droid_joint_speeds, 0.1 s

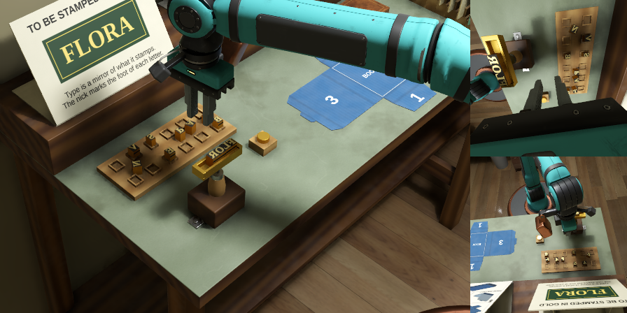R joints 0 2 93 1 86 102, 675 0 148, -1 1 -100, 98 -22 -1, 25. Base. Camera 218 947 1059, 27 -67 -69, -91 -41 3

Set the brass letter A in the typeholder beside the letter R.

[0.25, 0.24, -0.08, -0.02, -0.15, -0.54, 0.77, 0.000, 0.000, 0.00]
